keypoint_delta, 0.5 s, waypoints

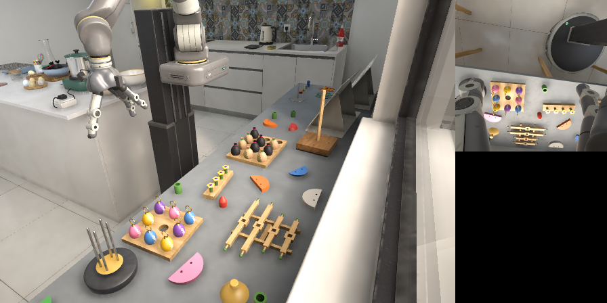R -386 348 878, -2 100 1, 41 0 91, 152, tips 0 -93 176, 30 125 157, 0 90 178, -30 125 157. Base. Camera 1451, -2 48 88, 100 3 0

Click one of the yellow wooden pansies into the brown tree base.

R503515508562508496378484523t500500500i500500500r500500500 B500500500
